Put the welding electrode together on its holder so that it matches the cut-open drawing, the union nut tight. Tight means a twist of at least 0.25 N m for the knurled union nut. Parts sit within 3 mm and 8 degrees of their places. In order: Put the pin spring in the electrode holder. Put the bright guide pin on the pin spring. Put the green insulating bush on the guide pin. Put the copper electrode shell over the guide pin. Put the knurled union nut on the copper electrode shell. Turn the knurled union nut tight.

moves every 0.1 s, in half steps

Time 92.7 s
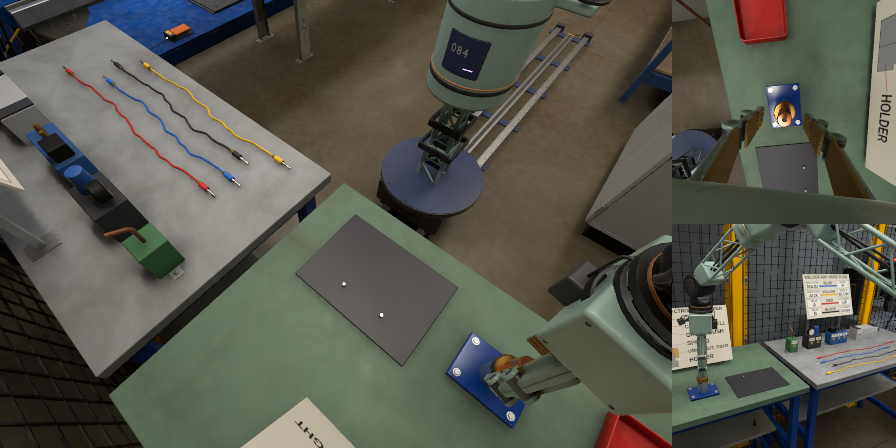C558 R564613268503600497418501443080e584464367

R472432543478500484500
R464434552473500481500
R462438557470500480500
R462444557472500480500
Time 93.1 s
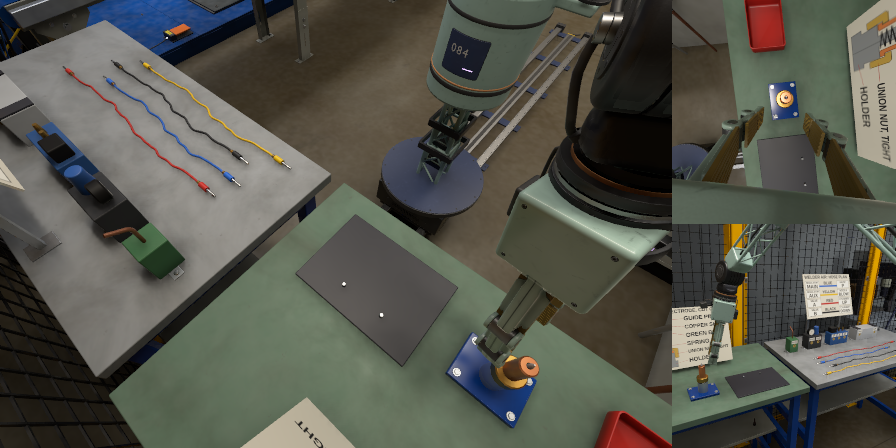C558 R558600278513597478418499443080e575444384

R467454548479500481500
R474466536485500486500
R484480522491500490500
R491488511496500493500
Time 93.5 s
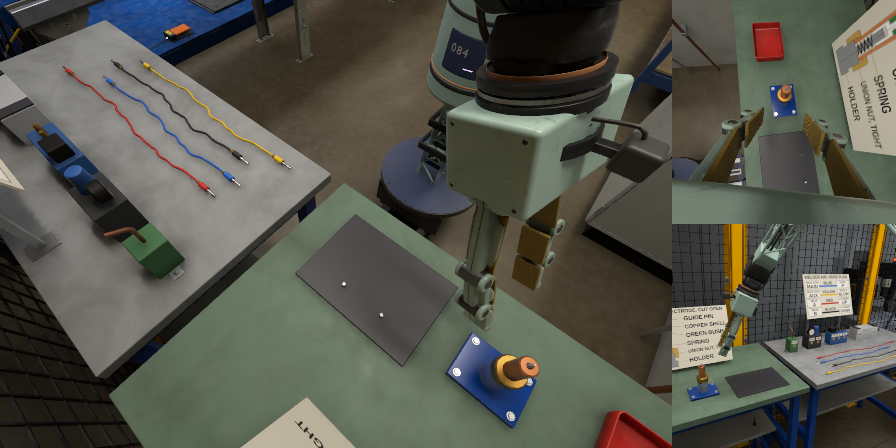C558 R552592286522591465417498444080e568435395

R497496503
hold
hold
hold
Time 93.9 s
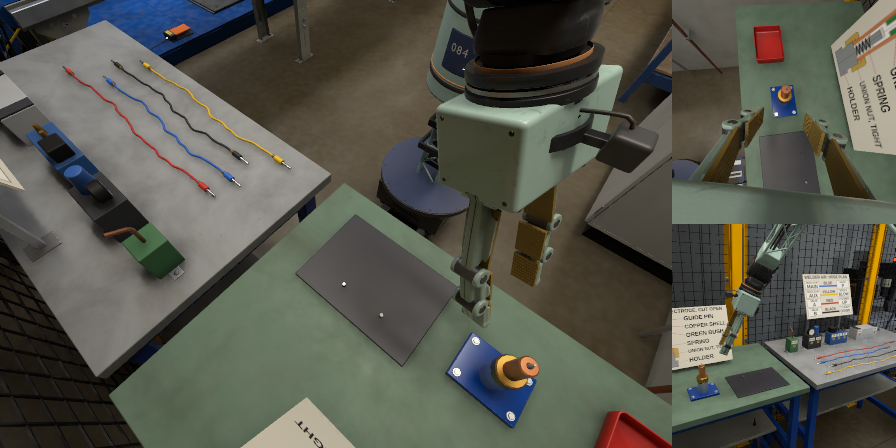C558 R552591287523591465417500444080e567435396

hold
hold
hold
hold
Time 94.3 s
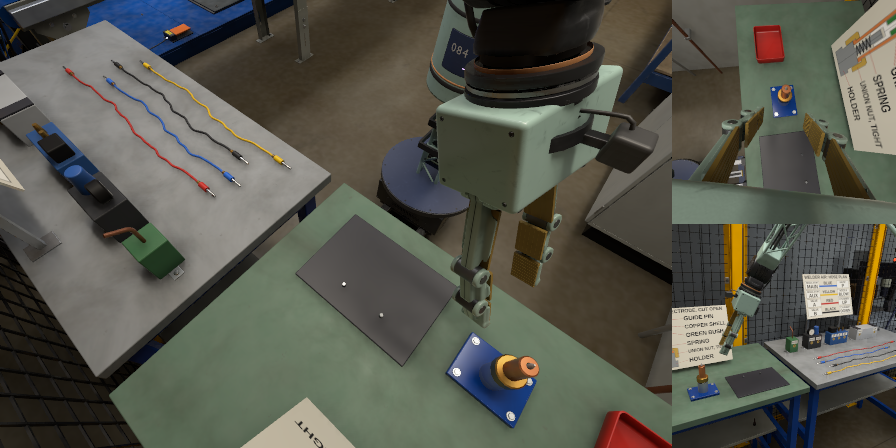C558 R552591287524591465417500444080e567435396

hold
hold
hold
hold
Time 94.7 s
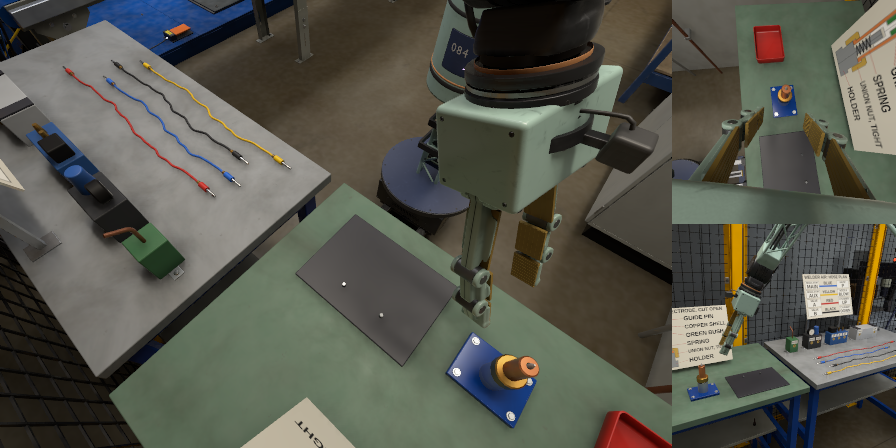C558 R552591287524591465417500444080e567435396

done
